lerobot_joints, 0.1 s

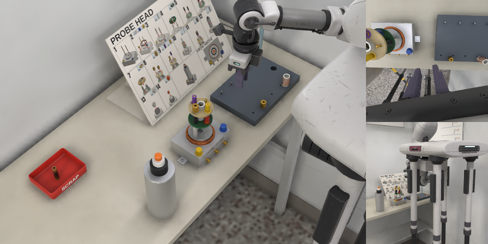R joints 80 92 -71 132 -75 102 33, 569 -84 197, 0 1 -100, 35 -94 -1, 24. Torso joints 686. Base. Camera -97 766 1258, 48 -45 -76, -70 -72 -1
{"j1.pos": 79.9, "j2.pos": 92.2, "j3.pos": -70.7, "j4.pos": 131.7, "j5.pos": -74.8, "j6.pos": 102.4, "j7.pos": 33.2, "grip.pos": 22, "t1.pos": 686.2, "forward.pos": 0.0, "left.pos": 0.0, "turn_left.pos": 0.0}

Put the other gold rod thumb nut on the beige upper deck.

{"j1.pos": 86.1, "j2.pos": 86.2, "j3.pos": -73.3, "j4.pos": 132.4, "j5.pos": -81.3, "j6.pos": 104.7, "j7.pos": -0.3, "grip.pos": 22, "t1.pos": 686.2, "forward.pos": 0.0, "left.pos": 0.0, "turn_left.pos": 0.0}
